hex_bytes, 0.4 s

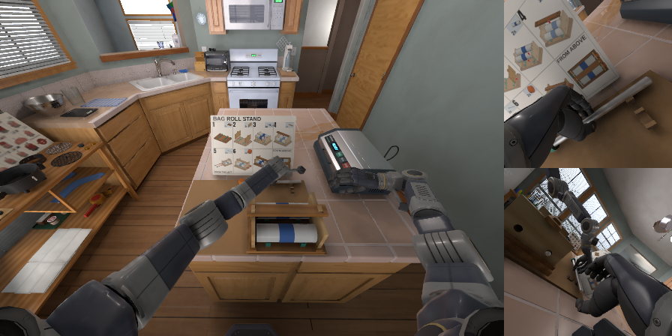R 346 516 460, -57 77 29, -79 -61 8, 52, tips 15 13 124, 21 80 125, 4 80 125, -13 81 122, -27 83 110. L 101 590 569, 0 100 7, -1 7 -100, 11, tips 15 -33 124, 21 -59 125, 4 -59 125, -12 -58 122, -27 -57 109. Base. Head 0 41. Camera 1533, 0 66 75, 100 0 0

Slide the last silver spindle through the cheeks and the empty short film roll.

80080080080080080075C8008008008008008008008008008008008008008008008037FF7C9800800800FFF8017F47FA8008008008008008007FB7ED7F6800800800800800800800800
